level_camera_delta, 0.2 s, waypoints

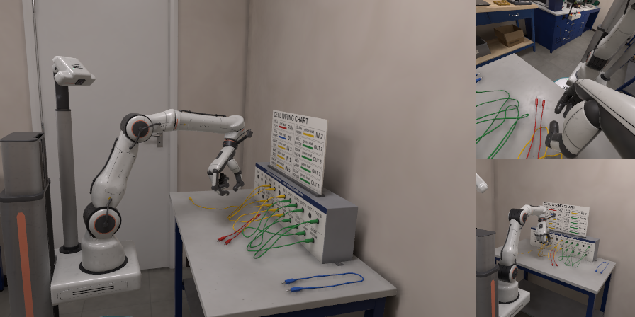R -9 417 1332, 38 91 -16, -80 24 -55, 9, tips 25 45 154, 25 89 157, 9 62 106, -14 57 94, -30 55 85. Base. Camera 573, 1 20 98, 100 -4 0

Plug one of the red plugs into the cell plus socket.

R491521484498518505501t500500500i500500500m500499500r500500499l500500500 B500500500
